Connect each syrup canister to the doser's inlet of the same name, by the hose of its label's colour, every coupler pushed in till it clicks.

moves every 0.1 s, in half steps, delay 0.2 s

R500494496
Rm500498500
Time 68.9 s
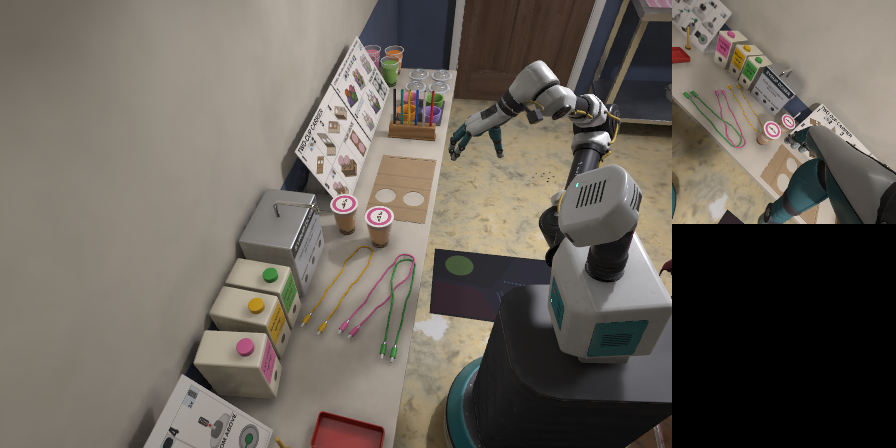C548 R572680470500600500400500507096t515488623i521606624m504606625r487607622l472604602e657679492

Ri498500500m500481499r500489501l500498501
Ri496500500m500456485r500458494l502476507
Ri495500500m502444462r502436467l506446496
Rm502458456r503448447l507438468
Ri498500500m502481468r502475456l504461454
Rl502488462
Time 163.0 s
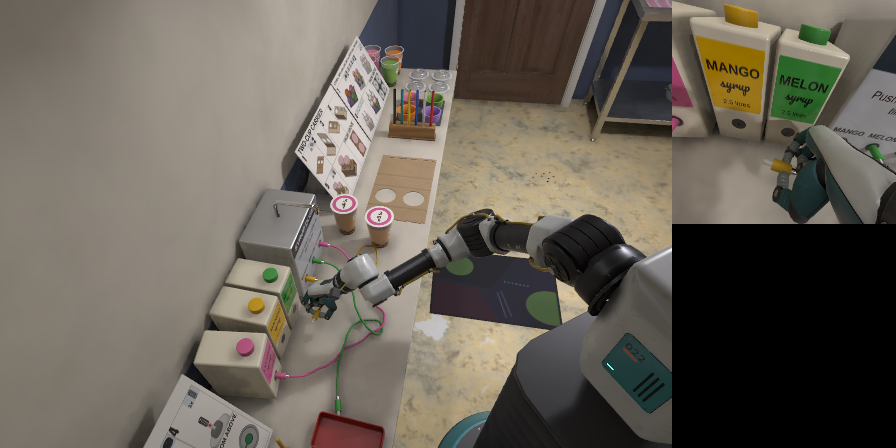C548 R458762403479591464416502554002t517534606i519558607m506545563r490542556l478542551e568700417

R498490476495536498500
R498492476493536499500t504518490r500501500
R498492476492536498500
R499494478494536497500
R498494479494536497500
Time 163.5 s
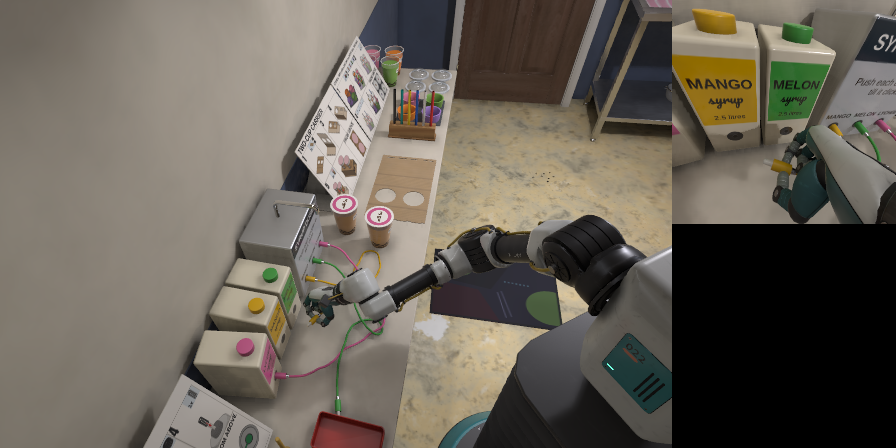C548 R457761397468589467439507579002t518534606i519558607m506545563r490542556l478542551e568708408

R498494479492536498500
R498494479493536499500
R496496480495538498500
R496496480494538497500
R496496480492536498500
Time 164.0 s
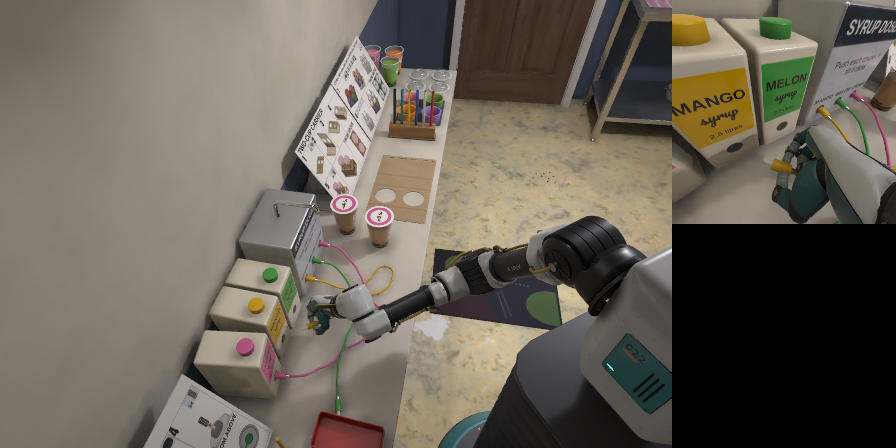C548 R456760392460588474469514594002t518534606i519558607m506545563r490543556l478542551e563715395

R497498481492536498500
R496498480495536498500
R496496480495536498500
R490498478492536498500
R486502478492536498500
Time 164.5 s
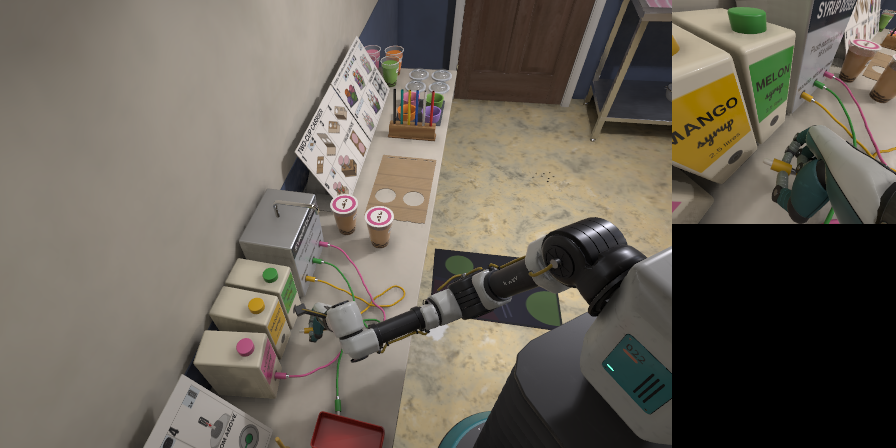C548 R455760388454587481499520598003t518534606i519558608m506545563r490543556l478542551e556718381

R479508477494536497500
R474510478495532498500
R474510485496522500500
R476510493497512499500
R481506499499506498500
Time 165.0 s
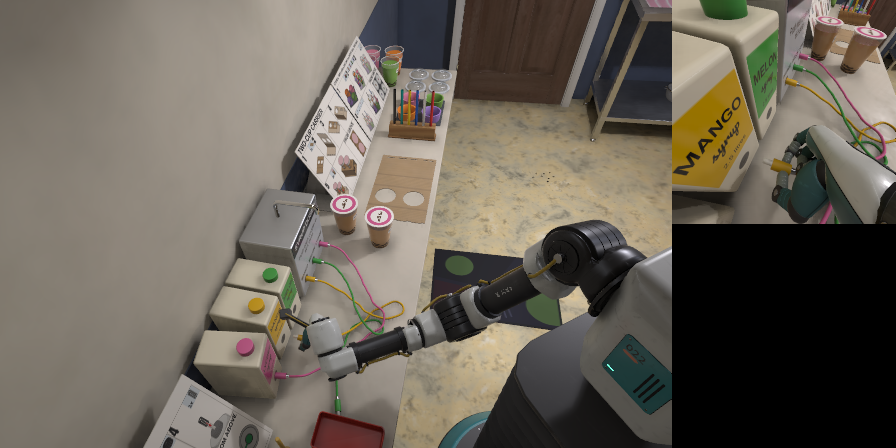C548 R449763383451587490530527592003t518534606i519558608m506545563r490543556l478542551e544715368

R490502499
R497498499
hold
hold
hold
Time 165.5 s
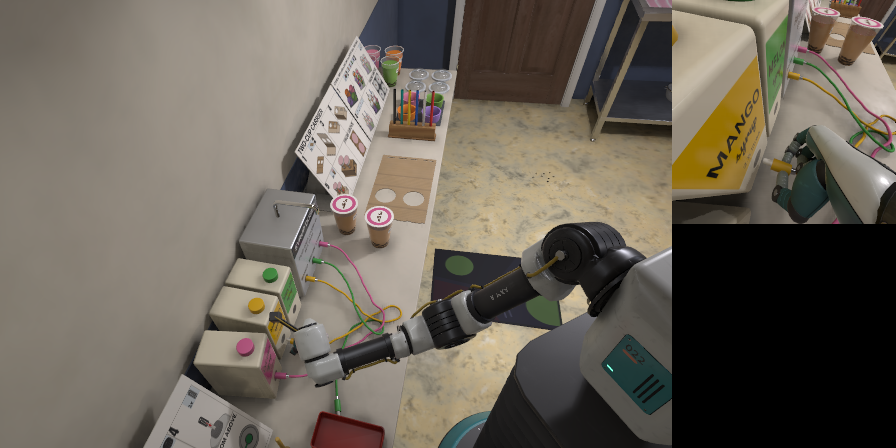C548 R445765383451587492534527590003t518534606i519558608m506545563r490543556l478542551e540712366

hold
hold
R503496501
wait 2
R504496498
hold
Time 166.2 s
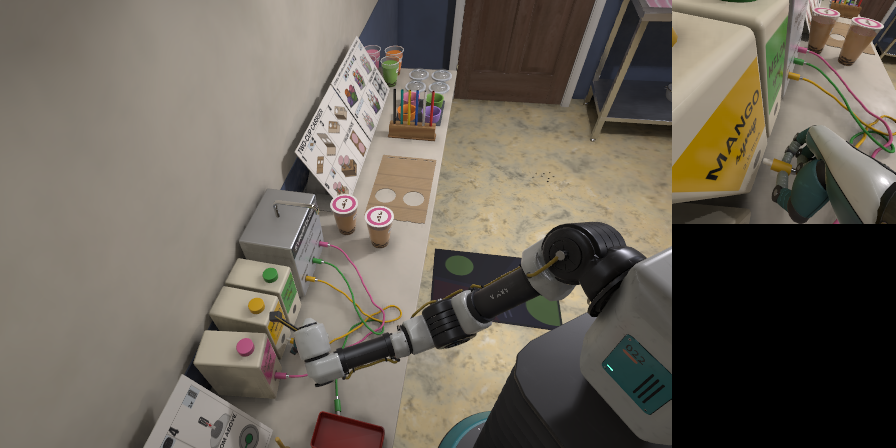C548 R445764383451587492534527590003t518534606i519558608m506545563r490543556l478542551e540713366

hold
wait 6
Rt504517490i503482488
hold
hold
hold
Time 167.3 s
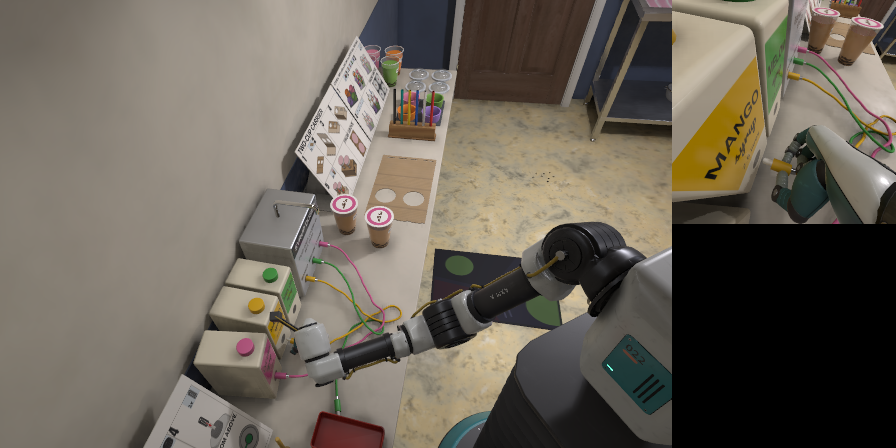C548 R445765383451587492534527590003t519534606i519558607m506545563r490543556l478542551e540713366

hold
hold
hold
R500496500
R498496501501500502500
R496496500
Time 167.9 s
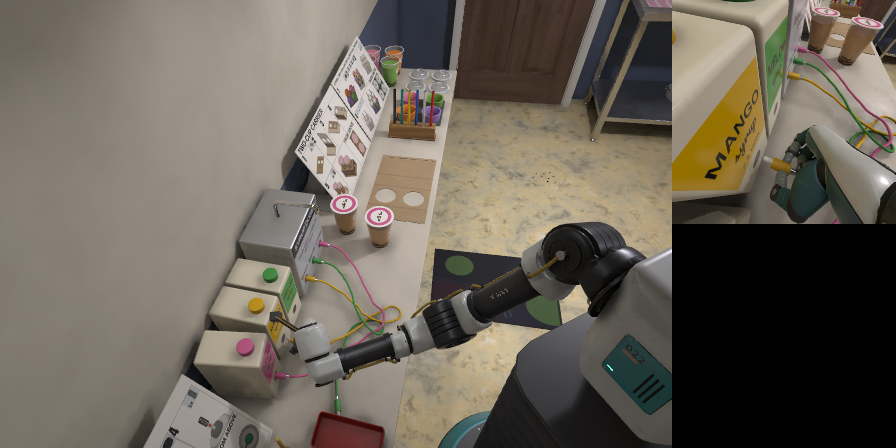C548 R445765383451587492534527590003t520534606i519558607m506545563r490543556l478542551e540713366

R494498501
R492496502500498500500
R494494501
R494494501
R494492501501502502500
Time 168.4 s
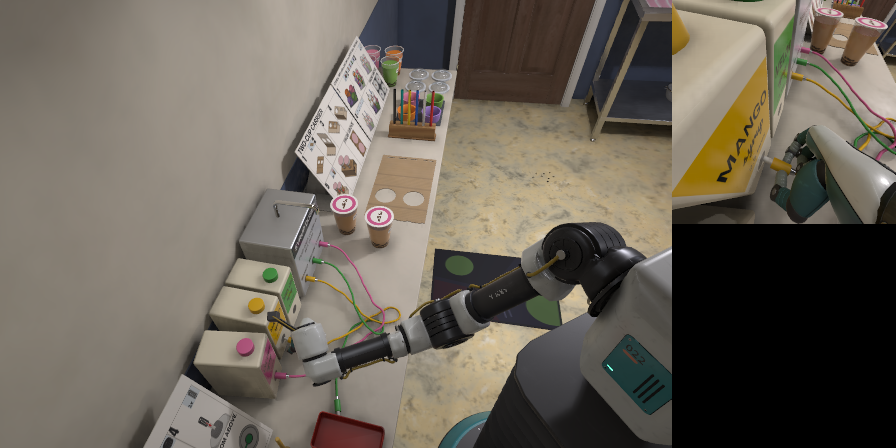C548 R443765383451587492533527591003t520534605i519558607m506545563r490543556l478542551e538711365

R494490501t502517491
R502498499500500500500
hold
R502500499500500500500
hold
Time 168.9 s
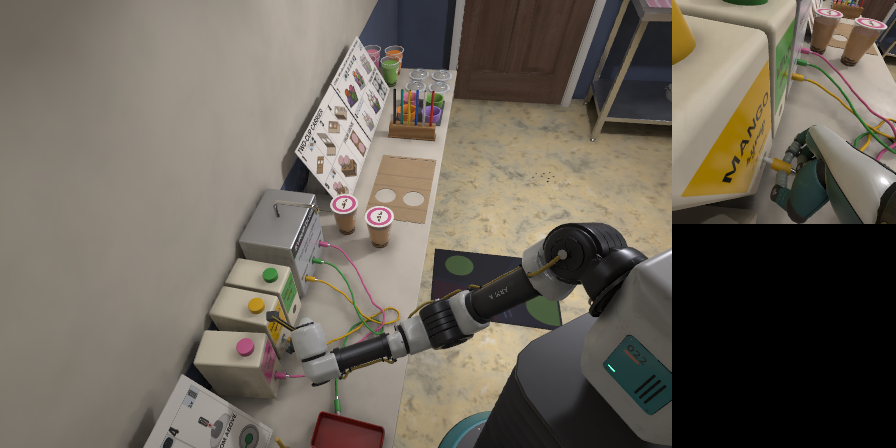C548 R443765383451587492533527590003t520534605i519558607m506545563r490543556l478542551e538711365

hold
hold
hold
R504498500501500502500
R506498499499496503500
R504496500500490504500
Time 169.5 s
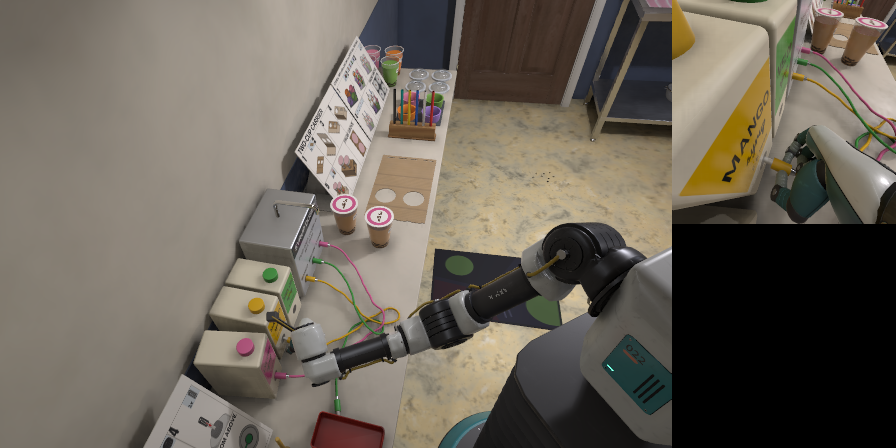C548 R443765383451587492533527590003t520534605i519558607m506545563r490543556l478542551e539711365

R498492501500490504500
R496496502501494502500
R494494501
R496492502501502502500t501517492i504482488
R496492502
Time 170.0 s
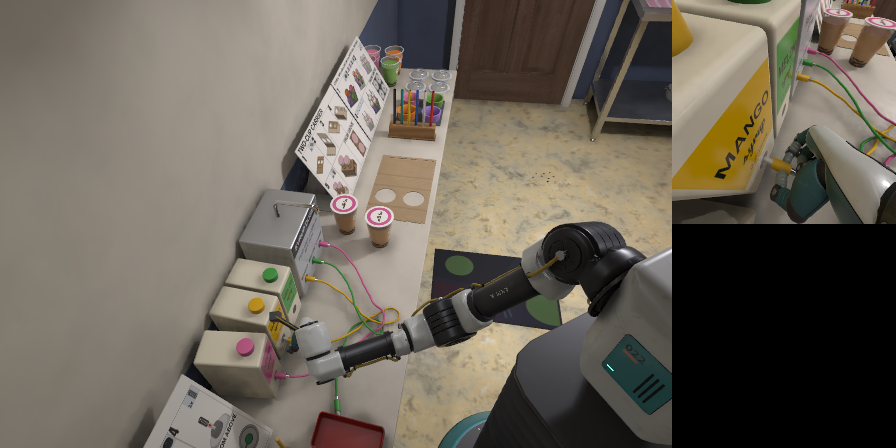C548 R442765384449585489526527592003t520534606i519558607m506545563r490543556l478542551e540712367

R495492503499504503500
R495492503
R496492500500502500500
hold
hold
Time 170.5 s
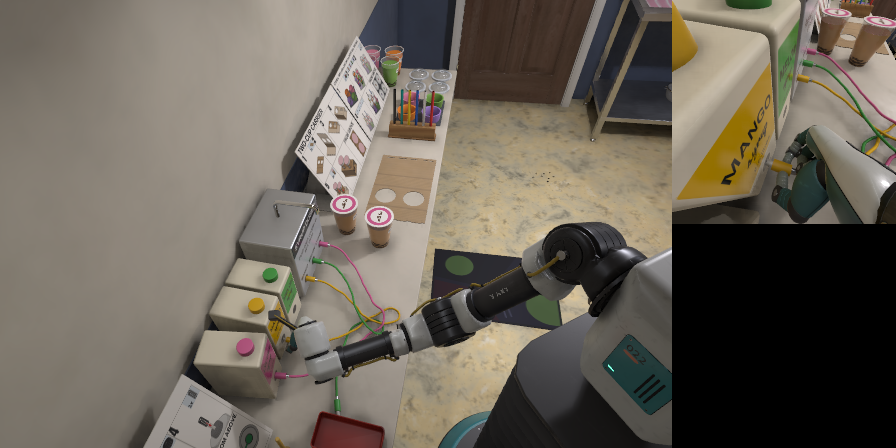C548 R442764384448585490528528592003t518534606i518558607m506545563r490543556l478542551e539712366

hold
R496492500501502502500
R493492499
R491492500502502504500
R488492499500504504500
